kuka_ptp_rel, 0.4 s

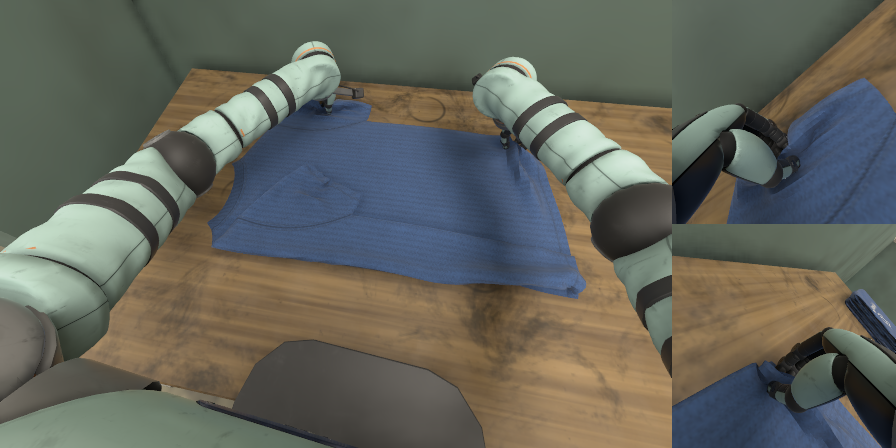R joints 75 22 -52 42 59 -109 141, 681 -222 12, 9 0 -100, 31 -95 3, 5, tips 14 34 102, 18 51 104, 4 54 103. L joints 68 28 -44 53 48 -73 73, 715 196 11, 4 0 -100, -96 -26 -4, 2, tips 14 -36 102, 18 -49 104, 4 -52 103. Torso joints 209. Base. Head 14 52. Camera 148 18 512, 46 15 -88, 24 -97 -4

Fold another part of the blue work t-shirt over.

R: PTP_REL {A1 -2.26, A2 3.43, A3 0.03, A4 8.18, A5 -0.23, A6 -0.94, A7 -0.51}
R: GRIP(0.0)
L: PTP_REL {A1 -1.11, A2 1.78, A3 0.64, A4 5.01, A5 0.22, A6 -2.59, A7 1.65}
L: GRIP(0.0)
L: SET_middle({middle_x 0.0, middle_y 1.0, middle_z 0.2})
